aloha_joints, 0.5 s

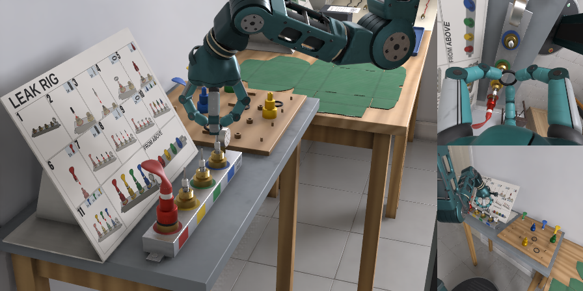R joints -24 -1 115 -29 -86 -137, 400 82 116, 0 -1 -100, -91 42 0, 28, tips 0 -25 136, 16 9 136, -20 12 136. Torso joints 842. Base. Camera 262 1167 605, 11 -90 -43, -99 -12 0
[-0.415, -0.022, 2.013, -0.508, -1.497, -2.393, 0.19, 0.000, -0.025, 0.136, 0.016, 0.009, 0.136, -0.020, 0.012, 0.136, 0.842, 0.000, 0.000, 0.000]

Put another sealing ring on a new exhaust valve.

[-0.609, 0.128, 1.810, -0.513, -1.453, -2.353, 0.09, 0.000, -0.022, 0.135, 0.013, 0.008, 0.135, -0.016, 0.010, 0.134, 0.842, 0.000, 0.000, 0.000]
